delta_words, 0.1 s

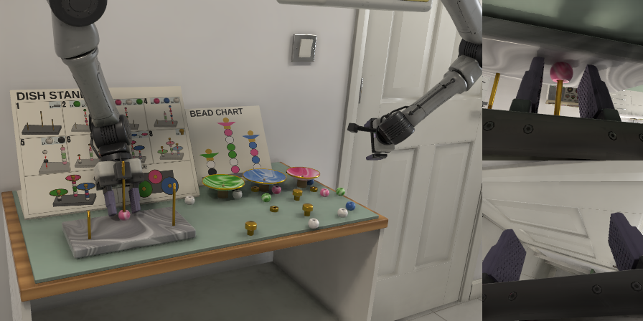R 433 379 1521, -12 47 87, -6 -88 46, 94. L -232 431 1012, 24 86 -45, 88 0 47, 40. Base. Camera 1304, 2 29 96, 100 -5 0

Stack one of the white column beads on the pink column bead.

R right 0 L up 3 B500500500
